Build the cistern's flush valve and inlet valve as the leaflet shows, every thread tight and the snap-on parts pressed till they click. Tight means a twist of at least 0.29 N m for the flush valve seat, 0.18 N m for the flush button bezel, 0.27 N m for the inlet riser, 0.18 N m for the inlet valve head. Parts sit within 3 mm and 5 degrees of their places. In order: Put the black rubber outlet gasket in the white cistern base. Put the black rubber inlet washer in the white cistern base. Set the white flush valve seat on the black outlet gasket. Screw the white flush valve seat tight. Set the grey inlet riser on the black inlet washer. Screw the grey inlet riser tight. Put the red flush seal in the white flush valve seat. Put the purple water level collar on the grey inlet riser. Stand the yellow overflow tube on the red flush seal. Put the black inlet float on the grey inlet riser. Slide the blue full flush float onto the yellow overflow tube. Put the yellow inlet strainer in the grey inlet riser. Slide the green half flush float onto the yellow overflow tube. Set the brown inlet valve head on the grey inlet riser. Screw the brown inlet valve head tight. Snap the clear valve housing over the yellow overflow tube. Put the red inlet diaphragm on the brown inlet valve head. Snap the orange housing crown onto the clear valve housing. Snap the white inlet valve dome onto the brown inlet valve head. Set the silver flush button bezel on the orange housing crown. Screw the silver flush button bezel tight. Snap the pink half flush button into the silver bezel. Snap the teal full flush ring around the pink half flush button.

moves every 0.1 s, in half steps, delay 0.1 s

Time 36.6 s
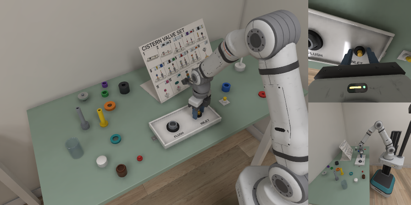C546 R543704423499600501566499575045e569575369

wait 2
R500482500
R499468502
R500460500
R502466501
R500478500
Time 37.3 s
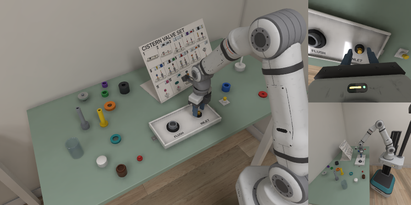C546 R543699423499600501566499575045e570573366

hold
hold
hold
hold
R502492501e502490501
R500476500e502476501
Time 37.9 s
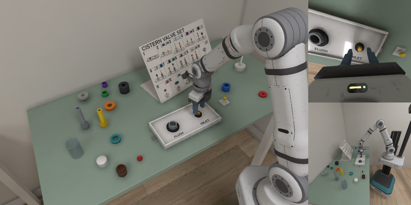C546 R543696423499600501566499575045e571572365

R500458500e503460499
R500448500e504452495
R500446500e504452495
R500452500e503454499
R500454500e501454498
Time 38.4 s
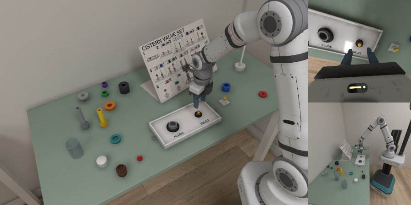C546 R543685423499600501566499575045e571563364

R500456500e502456501
R500456500e502456501
R500464500e499458504
R500476500e498466508
hold
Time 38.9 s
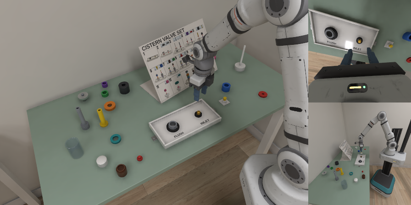C546 R543675423499600501566499575045e571551364

hold
hold
hold
hold
R501500503 B500500500
B501500494
